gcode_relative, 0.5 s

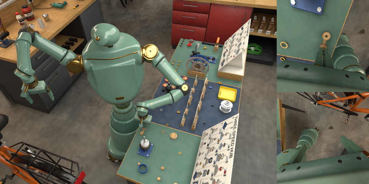R 306 -420 1269, 0 0 -100, 0 -100 0, 110. L 326 140 883, 0 0 -100, -49 -87 0, 5. Base. Camera 1167 89 2143, -68 3 -73, 13 99 -8

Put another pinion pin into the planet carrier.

T2 G91 G1 X-0.3 Y-0.1 Z30.1 A0.0 B0.0 C0.0 S0.0
